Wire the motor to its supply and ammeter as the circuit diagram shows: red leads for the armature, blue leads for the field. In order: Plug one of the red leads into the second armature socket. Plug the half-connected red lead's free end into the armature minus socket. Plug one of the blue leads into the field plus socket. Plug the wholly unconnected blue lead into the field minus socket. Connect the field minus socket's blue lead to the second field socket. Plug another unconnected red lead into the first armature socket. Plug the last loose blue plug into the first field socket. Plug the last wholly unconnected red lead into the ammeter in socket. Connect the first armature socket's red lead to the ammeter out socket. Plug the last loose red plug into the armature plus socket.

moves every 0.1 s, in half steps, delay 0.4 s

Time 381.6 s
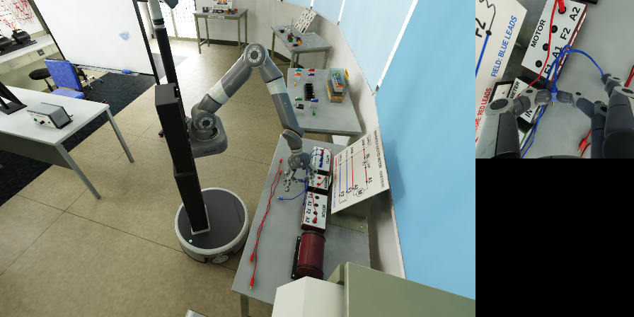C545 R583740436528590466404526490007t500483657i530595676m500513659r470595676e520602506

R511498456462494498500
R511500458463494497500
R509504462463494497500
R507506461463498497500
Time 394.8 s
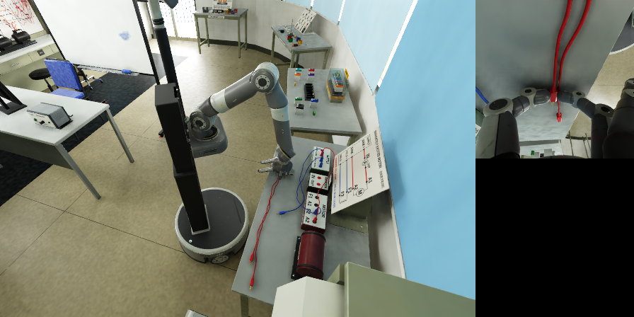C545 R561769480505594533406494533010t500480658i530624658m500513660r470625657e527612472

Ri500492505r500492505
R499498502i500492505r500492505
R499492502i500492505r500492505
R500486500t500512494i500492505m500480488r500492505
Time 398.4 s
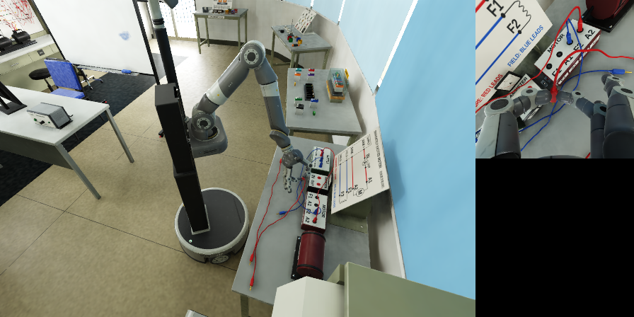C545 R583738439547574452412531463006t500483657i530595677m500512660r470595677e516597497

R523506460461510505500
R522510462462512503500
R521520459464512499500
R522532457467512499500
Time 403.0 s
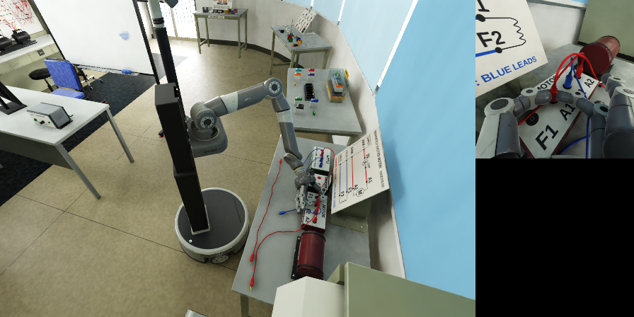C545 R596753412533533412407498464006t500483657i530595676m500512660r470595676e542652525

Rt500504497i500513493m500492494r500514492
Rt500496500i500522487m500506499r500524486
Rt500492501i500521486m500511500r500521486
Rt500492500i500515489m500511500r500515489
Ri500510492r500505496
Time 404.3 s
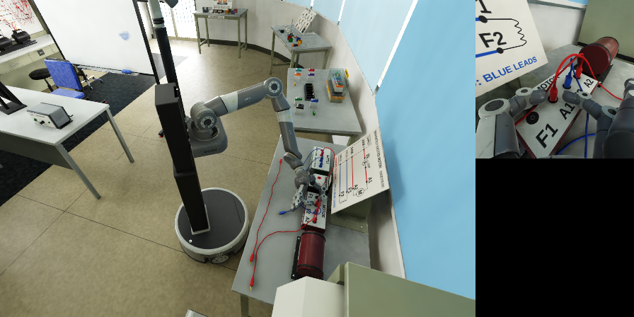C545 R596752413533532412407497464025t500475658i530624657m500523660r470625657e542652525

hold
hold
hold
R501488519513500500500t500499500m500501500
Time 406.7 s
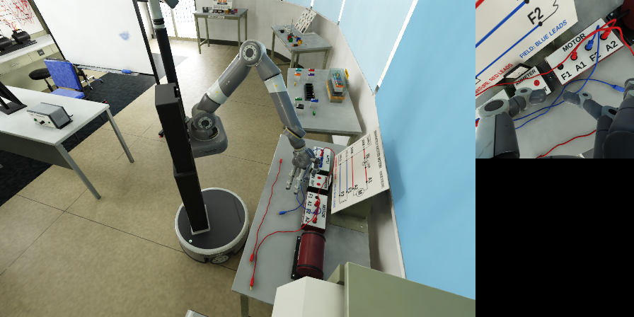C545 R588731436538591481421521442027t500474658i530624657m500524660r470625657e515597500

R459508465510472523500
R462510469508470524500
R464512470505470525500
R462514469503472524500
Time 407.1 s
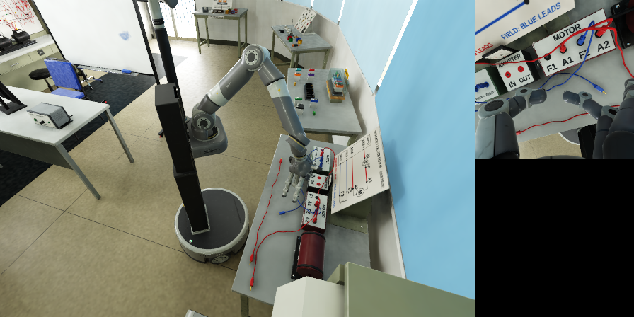C545 R579732429524597497433514427027t500474658i530624657m500524660r470625657e518599492

R463512467503472524500
R465514468501470523500
R467518472500470522500
R469522477497472523500
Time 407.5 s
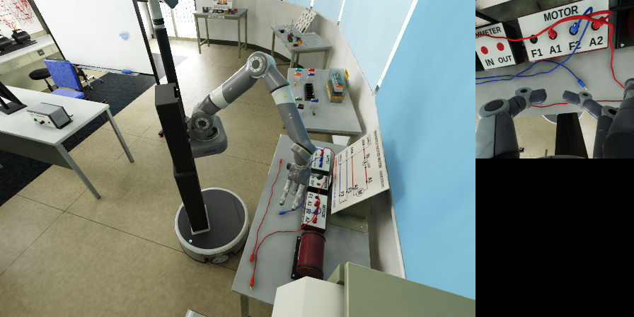C545 R570735422506600505449508414027t500474658i530624657m500524660r470625657e523605485

R470526480497470523500
R473536482497470523500
R476550481495472522500
R480570483493478517500
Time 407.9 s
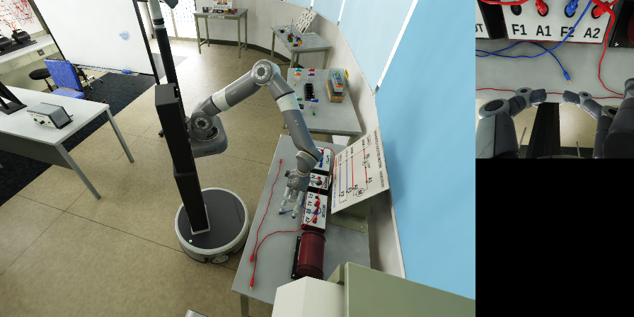C545 R562738415487599505469501405027t500474658i530624657m500524660r470625657e528611481

R485582485495484509500e537566503
R489572490497492505500e529558501
R496552495e517538498
R500526500e508518497
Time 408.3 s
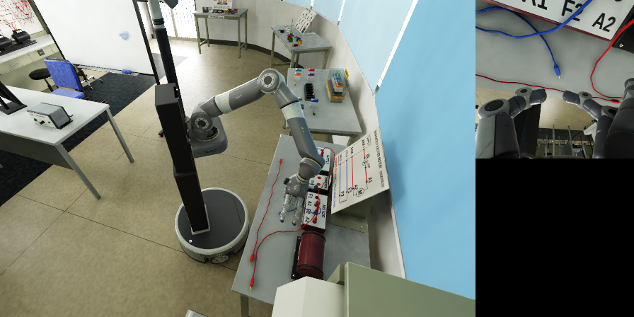C545 R555748411470595498491495401027t500474658i530624657m500524660r470625657e535621481

R499510502
hold
hold
hold
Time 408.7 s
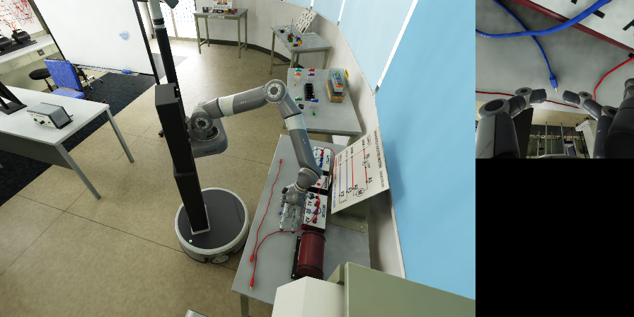C545 R553762409466594495496493400027t500474658i530624657m500524660r470625657e541634480

R503512499
R505526498
R503528499
R502522501
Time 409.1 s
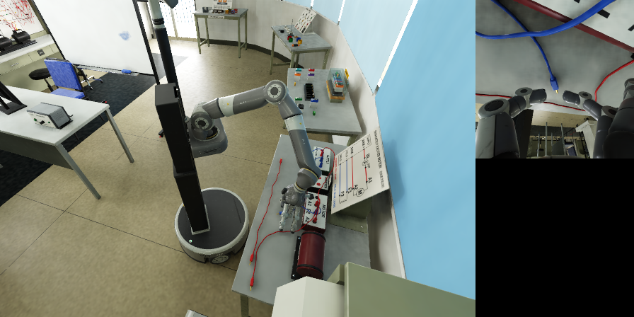C545 R553763409467594495496493400027t500474658i530624657m500524660r470625657e542634480

R500518500
R500516500
hold
R500504500
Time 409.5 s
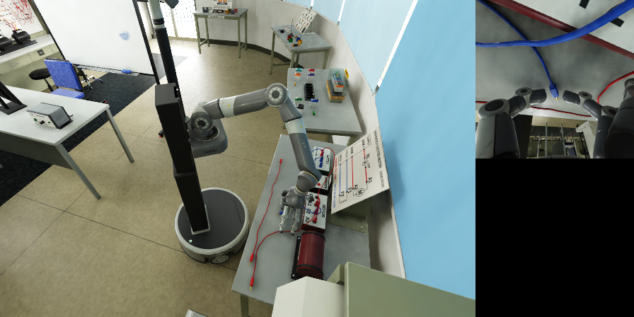C545 R554767409467594495496493400027t500474658i530624657m500524660r470625657e543637479

hold
hold
R499504497t500504501m500495500
R500504500
R498504499t500504501m500495500
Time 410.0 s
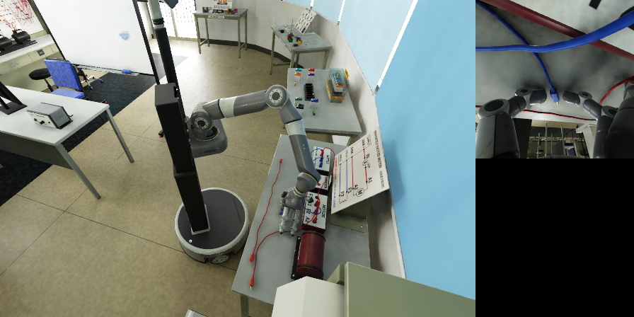C545 R554770409467594495496493400026t500474657i530624657m500524660r470625657e544639479

R499504497t500503501m500495500
Rm500495500
Rt500502501m500495500
R498504499t500503501m500495500
Rt500498501m500499500
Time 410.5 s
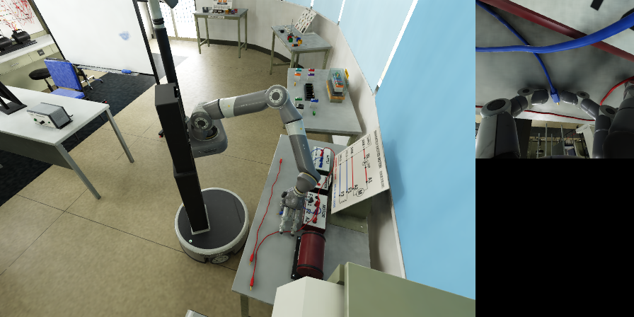C545 R554770409467594495496493400018t500478657i530624657m500520660r470625657e543639478

Rt500504499i500498502m500492496r500497503
Rt500509496i500494505m500483490r500493506
Rt500513494i500493506m500478486r500493506
Rt500513494i500492506r500492506
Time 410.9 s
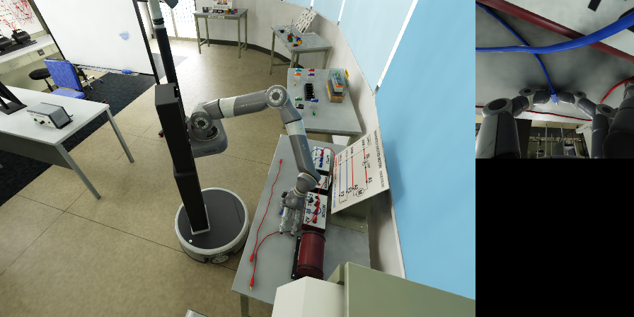C545 R554770409467594495496493400011t500480657i530624657m500515660r470625657e543639478

Ri500492506r500492506
R499502502i500492506m500479487r500492506
R499500502t500513494i500492506r500492505
R499496502r500492505
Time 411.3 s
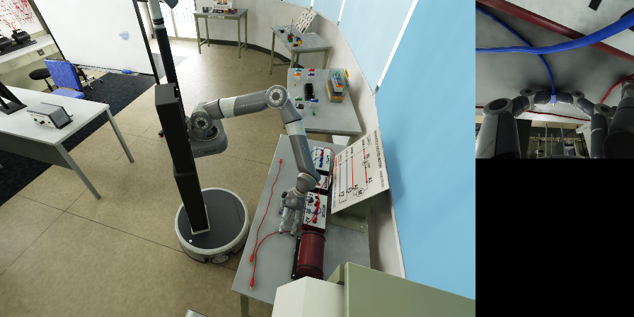C545 R554770409467594495496493400007t500481656i530621660m500512659r470619662e544639478

R499490502i500492506r500492505
R499484502i500492505r500492504
R500478500i500492505m500478486r500494503
R498474499t500510496i500492505m500482490r500495502
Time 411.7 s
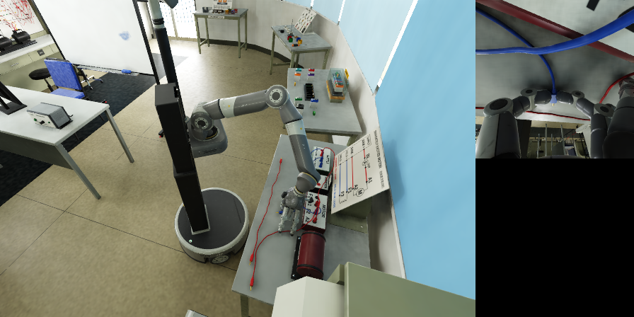C545 R554770409467594494496492400006t500482656i530617663m500512659r470610669e544639479

R500478500t500506498i500492505m500487494r500494503
R500490500i500492505m500489495
Ri500493504r500496502
hold
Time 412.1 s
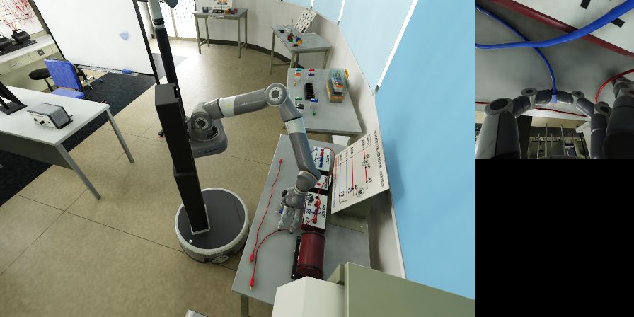C545 R554766409467594494496493400006t500483656i530608669m500512660r470600674e543637480

hold
hold
R502474501499502497500
R506448505499502493500
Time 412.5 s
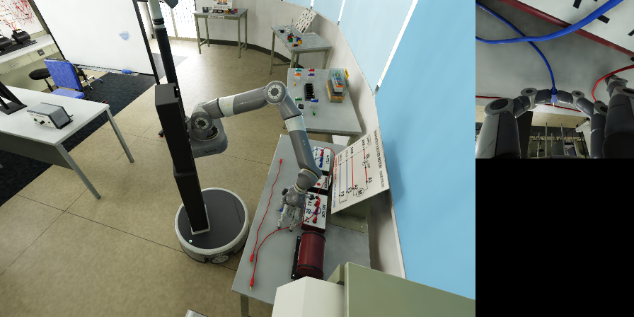C545 R554764409467594495496493400007t500482657i530599675m500513660r470594677e542635480

R509438509496504482500t500507497m500487493r500501499
R512442511490508472500m500488494
R515450510487510468500
R515458510488510467500t500506497
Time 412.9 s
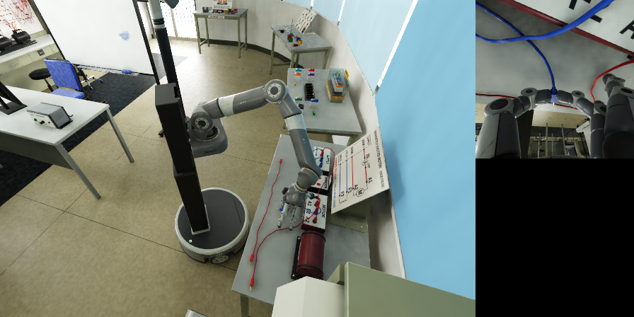C545 R555760409469595494495493400007t500482657i530597676m500513660r470594677e541633480

R516460513488510467500
R516458513487512468500
R516458513487514468500
R516458513485514468500
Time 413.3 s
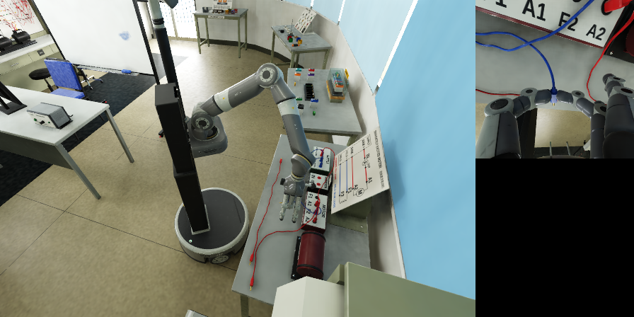C545 R558748411489599488487487402007t500482657i530597676m500513661r470595676e534618486

R518456514484514469500
R519458515486516470500
R521462516488518471500
R520466513488518471500
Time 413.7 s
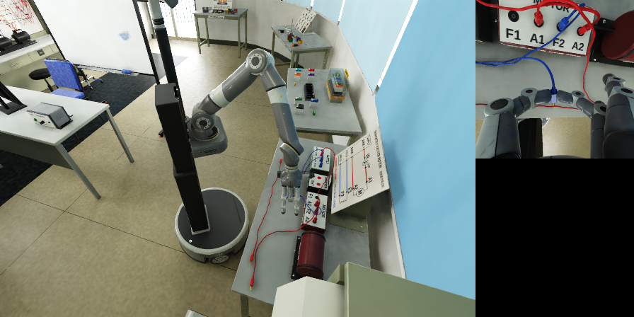C545 R562739414512597478474482405007t500482657i530597676m500512661r470595676e523604490

R519472512490514477500t500507497m500487493
R515478510491512482500e455476456
R521480511491514482500t500506497m500488493e466484462
R526480511490516477500e479492471
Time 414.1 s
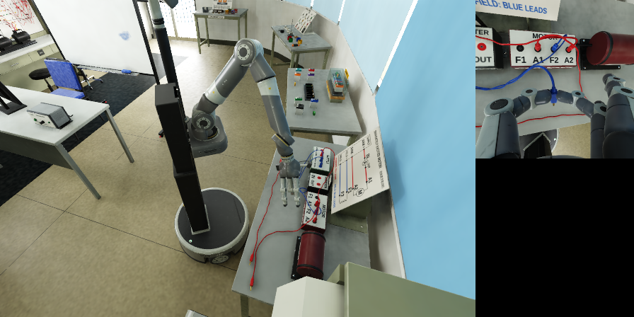C545 R567730417530589466458480412007t500482657i530597676m500512661r470595676e510593491

R527482514489518474500
R532486517489520474500t500507497m500487493
R535494516487522473500
R536500514487524473500t500508496m500485491
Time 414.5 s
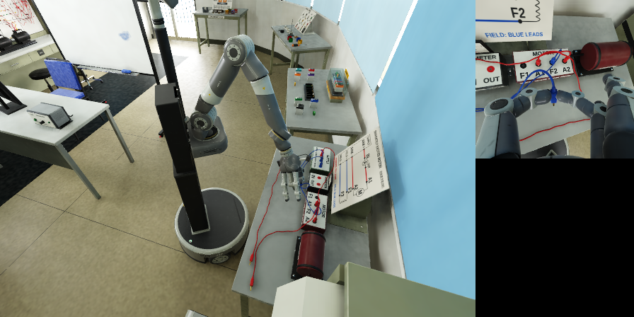C545 R571725419538581455445481419007t500482657i530597676m500512661r470595676e500587482

R540510514487524473500t500510495m500483490
R544518516486524475500t500511494m500481488
R545526517485524476500t500512494m500479487
R545532517485526476500t500514492m500477485
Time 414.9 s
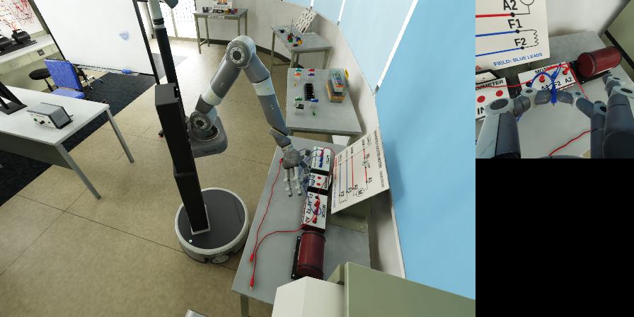C545 R578722421545568442429487430007t500482657i530597676m500512661r470595676e502588481

R542536515482526477500e580578533
R540540510482526479500
R539552502482524482500t500513493
R539560498482520486500
